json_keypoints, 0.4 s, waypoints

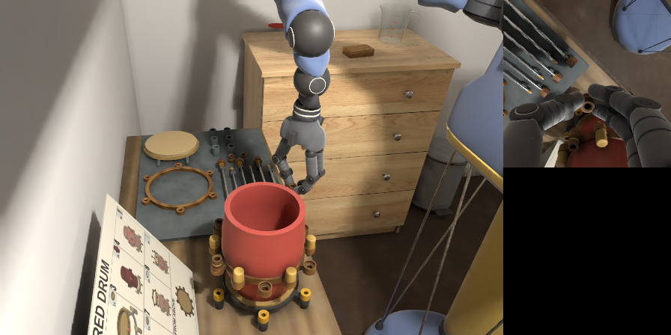R 520 -187 166, 6 4 -100, -61 79 0, 7, tips 0 -16 175, 15 10 175, -15 18 178. Base. Camera 810 571 782, -19 -79 -58, -98 21 3
{"arm": {"points": [512.9, -191.9, 286.1, 528.7, -197.4, 166.5, 512.1, -176.2, 166.4], "thumb": [0.0, -15.5, 175.5], "index": [15.2, 10.2, 175.4], "middle": [-15.2, 17.5, 178.1]}, "base": [0.0, 0.0, 0.000]}

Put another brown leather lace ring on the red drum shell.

{"arm": {"points": [509.0, -101.1, 301.3, 522.2, -101.7, 181.6, 508.8, -86.9, 181.7], "thumb": [0.0, -8.8, 172.6], "index": [15.2, 10.2, 174.9], "middle": [-15.2, 7.7, 174.9]}}
